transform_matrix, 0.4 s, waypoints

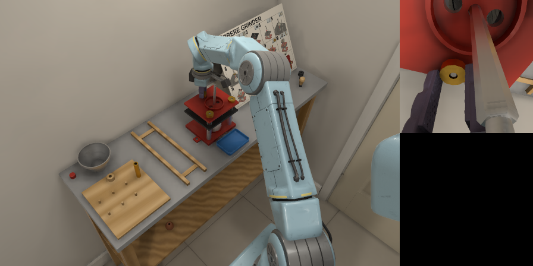R 645 -274 952, 0 0 -100, -50 86 0, 26. Base. Camera 19 331 1705, 49 -46 -74, -69 -73 0
matrix: -0.863 -0.505 -0.001 0.645 -0.505 0.863 -0.002 -0.274 0.002 -0.002 -1.000 0.952; gripper: 0.026
base: 0.000 0.000 0.000

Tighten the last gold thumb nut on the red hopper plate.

matrix: -0.947 0.321 0.000 0.655 0.321 0.947 0.000 -0.274 0.000 0.000 -1.000 0.952; gripper: 0.000
